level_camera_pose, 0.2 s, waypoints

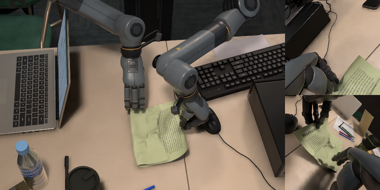R -18 1142 851, -3 100 7, 6 7 -100, 96, tips 17 -13 122, 29 106 123, 6 107 125, -18 107 121. L 136 1144 722, -35 94 4, -93 -35 9, 0, tips 15 -38 124, 24 -49 125, 6 -49 126, -13 -48 121. Camera 1202, 0 81 59, 100 0 0
R496786463497600507506507400096t500500500i500500500m500500500r500500500 L534786431465594504407465509000t500500500i500500500m500500500r500500500

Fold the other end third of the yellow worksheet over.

Lt503483494i499508497m500506497
